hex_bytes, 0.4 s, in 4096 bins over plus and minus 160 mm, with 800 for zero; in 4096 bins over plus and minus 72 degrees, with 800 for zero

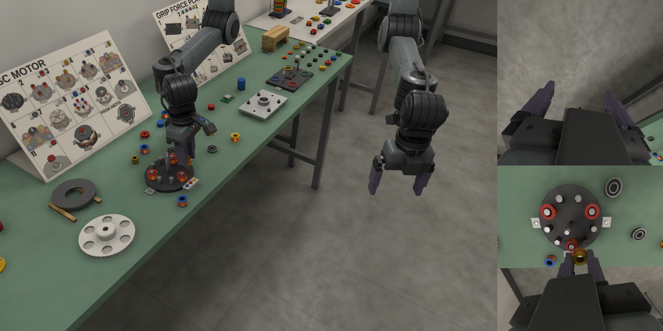R -150 708 850, 0 100 0, 39 0 92, 27. L 354 638 674, 0 100 0, -100 0 0, 94. Base. Camera 788, 2 65 76, 100 -3 0

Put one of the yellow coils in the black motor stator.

96755C806800800800CC4800800800800800800000800800800
